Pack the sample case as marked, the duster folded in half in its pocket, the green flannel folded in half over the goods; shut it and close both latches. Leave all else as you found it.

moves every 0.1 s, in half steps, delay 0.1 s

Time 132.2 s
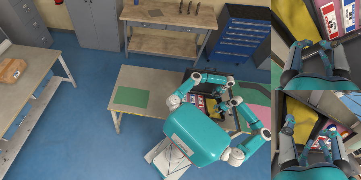C555 R689811412473595513413470538080t500426623i520500623m500519623r480500623e732775341 L694805450480598495406479475081t500522623i520500623m500427623r479500624e634758463

R496492499501464491500 L450426509506470492500e444444539
R497492501501462491500 L425438507506470492500e422446551
R499494502503462492500 L413452503505470493500e412456551
R497494501503464492500 L408464500503472495500e411468545
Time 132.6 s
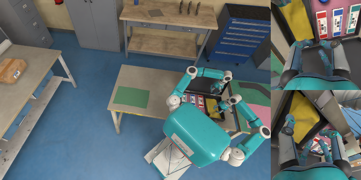C555 R688809412476597507404476511080t500426623i520500623m500519623r480500623e731773344 L680792452487599496413486453081t500522623i520500623m500427623r479500624e618746472

R498494499501464491500 L402476498502472494500e406478542
R500492500502462489500 L397484498502472494500e399484538
R497492501504462491500 L396494496505470493500e400488529
R497494501503464492500 L400502494505468493500e400490521
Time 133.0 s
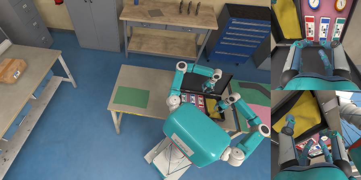C555 R688809412481598503403481487080t500426623i520500623m500519623r480500623e729771346 L661789451492600496423491437081t500522623i520500623m500427623r479500624e601743479

R498494499501464491500 L416516491505466493500
R498492499501462491500 L436532490505466493500
R499492497503462492500 L455548491503470495500e456524511
R499490497503464492500 L468556493503476495500e472528510
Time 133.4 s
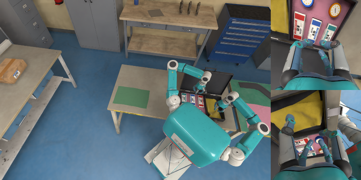C555 R688808412487599500409488459080t500426623i520500623m500519623r480500623e728769349 L645794450499600499441498419081t500522623i520500623m500427623r479500624e582742482

R498492499503464492500 L483552496502486497500e485522507
R498492499502462489500 L491540499
R498492499502462489500 L496522499
R498492499503464492500
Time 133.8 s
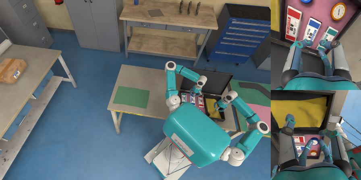C555 R688807412494600499426495432080t500426623i520500623m500519623r480500623e726767350 L642805449500600500448500415081t500522623i520500623m500427623r479500624e578748484

R497494498503464492500
R498494496503466492500 L499496497
R499494497502474494500
R499494497501484496500
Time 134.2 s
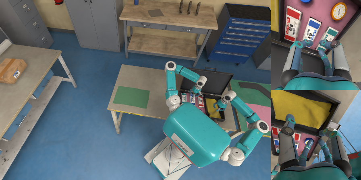C555 R688806412499600500443500418080t500426623i520500623m500519623r480500623e726766351 L642805449500600500448500415081t500522623i520500623m500427623r479500624e578748484

R498494499499492497500
hold
hold
hold
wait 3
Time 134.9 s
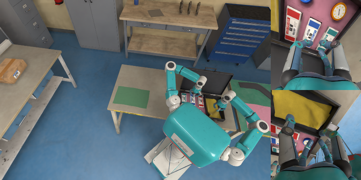C555 R688806412501600500448500415080t500426623i520500623m500519623r480500623e725765351 L642805449500600500448500415081t500522623i520500623m500427623r479500624e578748484

L500496500
hold
L498496499
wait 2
B495500506
B487500516
B478500528
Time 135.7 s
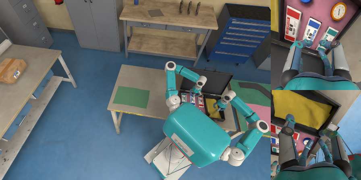C555 R687806412500600500449500414080t500426623i520500623m500519623r480500623e723765351 L640806449500600500449500414081t500522623i520500623m500427623r479500624e574748482

B470500539
R497496498 L497496498 B462500552
R497498501 L496498499 B455501563
B449501572
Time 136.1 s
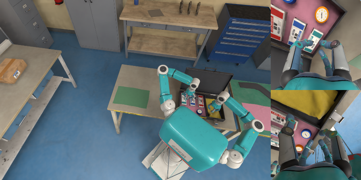C555 R670806408501600500458500409080t500426623i520500623m500519623r480500623e711765352 L619805440500600500458500409081t500522623i520500623m500427623r479500624e548748465

B444501585
R497496498 L497496498 B440502594
B438502601
R497496501 L498496499 B437503604
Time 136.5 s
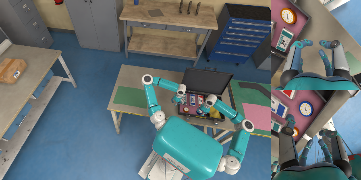C555 R641806400501600500475500403080t500426623i520500623m500519623r480500623e692765353 L585805421500600500475500403081t500522623i520500623m500427623r479500624e509748431

B437504604
B439505602
B441507598
B446509592
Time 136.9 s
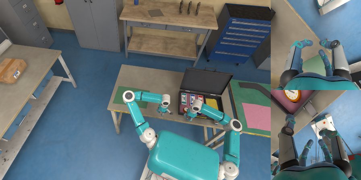C555 R611806386501600500497500400080t500426623i520500623m500519623r480500623e671765352 L552805395501600500497500400081t500522623i520500623m500427623r479500624e477748389

B452511585
R502498501 B459512577
R503498499 B467514567
B476515555
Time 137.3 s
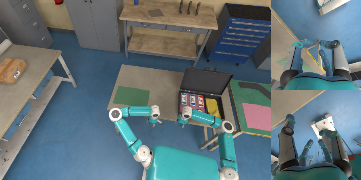C555 R592806373501600501512500401080t500426623i520500623m500519623r480500623e658765348 L533805373501600500512500401081t500522623i520500623m500427623r479500624e460748358

B486516544
L502498504 B496517537
R499498502 B506518529
B514519520
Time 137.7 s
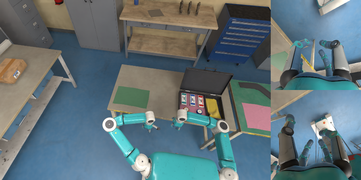C555 R584806370501600501521501402080t500426623i520500623m500519623r480500623e652765352 L524805365500600500521500402081t500522623i520500623m500427623r479500624e454748347

R503498502 B522520513
L503498502 B530521517
B537521527
R497498501 B543522536
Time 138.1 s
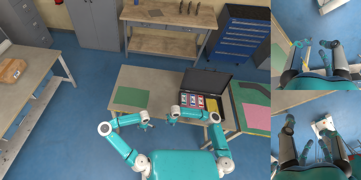C555 R572806382500600501534500406080t500426623i520500623m500519623r480500623e640765377 L513805369500600501534500406081t500522623i520500623m500427623r479500624e445748341

L498498499 B549524544
B554525549
B558527554
R498498499 B562528556
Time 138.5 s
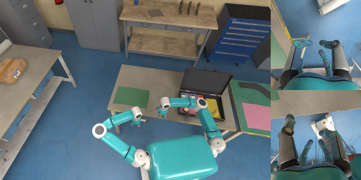C555 R552806401500600501552500415080t500426623i520500623m500519623r480500623e619765411 L497805377500600500552500415081t500522623i520500623m500427623r479500624e435748335

B563530557
B564532557
B563533555
B560534550
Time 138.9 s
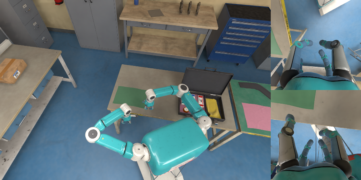C555 R523806419500600501571500429080t500426623i520500623m500519623r480500623e586765445 L476805383500600500571500429081t500522623i520500623m500427623r479500624e426748328

B557536546
R499496497 B552537540
B546539532
B539540524
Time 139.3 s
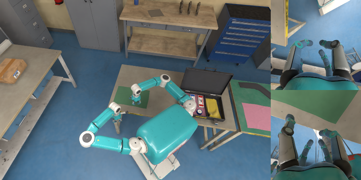C555 R495806430500600501584500445080t500426623i520500623m500519623r480500623e554765467 L457805385500600500584500445081t500522623i520500623m500427623r479500624e419748322

B532541515
B525542506
R504496498 B516543496
B508544486
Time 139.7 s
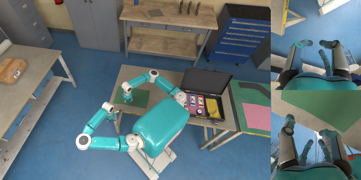C555 R480806435500600501589500454080t500426623i520500623m500519623r480500623e537765476 L446805385500600500589500454081t500522623i520500623m500427623r479500624e416748319

L504496498
R503496499
hold
hold
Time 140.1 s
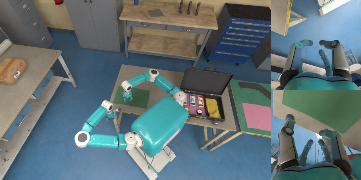C555 R482806438500600501587500451080t500426623i520500623m500519623r480500623e541765477 L446805390500600500587500451081t500522623i520500623m500427623r479500624e413748325

L501496496
hold
hold
hold
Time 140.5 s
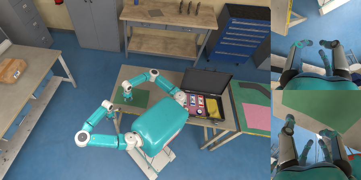C555 R482806438500600501587500451080t500426623i520500623m500519623r480500623e541765477 L446805390500600500587500451081t500522623i520500623m500427623r479500624e414748324

hold
R521496497e515490513 L511492515 B500500500
R543498498e530478523 L524488536
R567498498e545486533 L539488556500502500500
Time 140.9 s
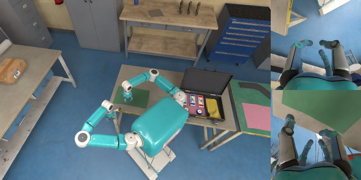C555 R483805437500600501587500451080t500426623i520500623m500519623r480500623e542764478 L447805390500600501587500451081t500522623i520500623m500427623r479500624e414748326

R584496502500502500500e554494537 L554494566
R584502526e570510546 L562504576
R566506560500502500500e579508544 L562510583500502500500
R535512580e568514535 L558518581
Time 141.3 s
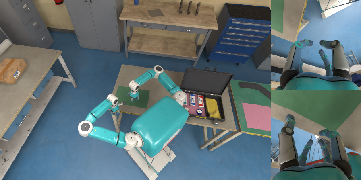C555 R501806441500600501587501451080t500426623i520500623m500519623r480500623e558764488 L459805407500600500587500450081t500522623i520500623m500427623r479500624e418748351

R503510587500502500500 L556518577502502501500
R487516590 L556520577
R479518595500502500500 L557520580
R474518594 L558522578500502500500
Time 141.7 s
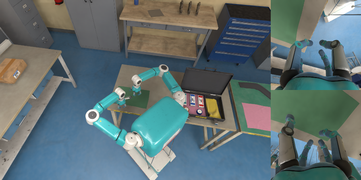C555 R501810461500600500586500450080t500426623i520500623m500519623r480500623e567767492 L471810425500600500586500449081t500522623i520500623m500427623r479500624e427752372

R472520590500502500500 L557526573
R480526583 L553530571
R489532573502502501500 L546530568503502499500
R494526554 L534526550
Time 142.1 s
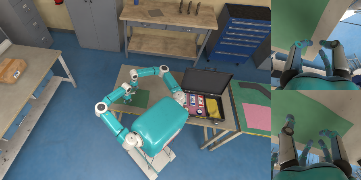C555 R496816480500600500586500448080t500426623i520500623m500519623r480500623e567770492 L483816442500600499586500448081t500522623i520500623m500427623r479500624e440757387

R492516536 L523520530
R496506517 L513510513
hold
hold
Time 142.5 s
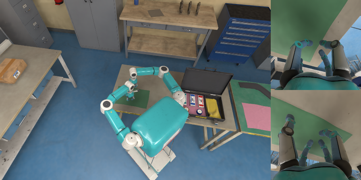C555 R495820487500600500585500448080t500426623i520500623m500519623r480500623e567771492 L487820448500600500585500448081t500522623i520500623m500427623r479500624e444759390

hold
R501498498 Li501500500
Lt500512504i516500503r485500503
Lt500534505i547500502r454500502
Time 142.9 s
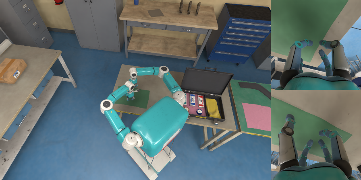C555 R495820487499600500585501448080t500426623i520500623m500519623r480500623e567771492 L487820448500600500585500448083t500524624i522500624m500427623r478500624e444759390

Lt500545501i572500487r428500486
Lt500536497r440500483
Lt500522495
Li514500490r486500490
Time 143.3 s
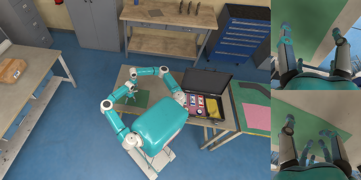C555 R495820487499600500585501448080t500426623i520500623m500519623r480500623e567771492 L487820448500600500585500448126t500568625i590500614m500427623r410500614e444759390

Lt500505498i507500494r493500494
hold
Rt500499500i501500501r499500501 Lt500500499i502500498
Ri515500504m500512504r483500504
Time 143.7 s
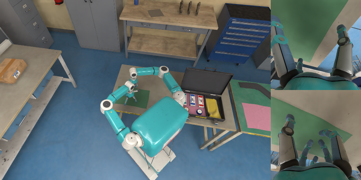C555 R495820487499600500585501448080t500425623i520500623m500519623r480500623e567771492 L487820448500600500585500448126t500573623i596500609m500427623r405500610e444759390

Rt500501500i549500501m500536504r449500500
Rt500502500i565500491m500543502r431500488
Ri559500483m500540498r440500482
Rt500501500i536500483m500527495r465500483
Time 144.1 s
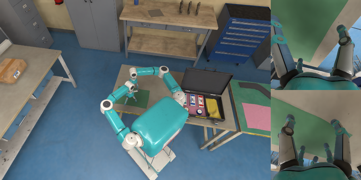C555 R495820487499600500585501448117t500427623i578500621m500557627r419500619e567771492 L487820448500600500585500448126t500572623i596500608m500427623r405500610e444759390

Rr485500490
Ri508500494m500507497r494500495
hold
R501500498t500505500i503500498m500497499 L501500498t500496500m500504499
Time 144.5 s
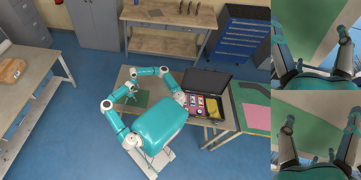C555 R495820487499600500585501448126t500427623i595500609m500572623r405500609e567771492 L487820448500600500585500448126t500572623i596500608m500427623r405500610e444759390

R503514499t500513501m500489500 L501514498t500487500m500512499
R503528502t500513500m500488500 L502528497
R505534503t500511500m500489500 L503534495t500489500m500511500
R505536503500502500500t500507500m500489500 L504536498499502502500t500493500m500512500
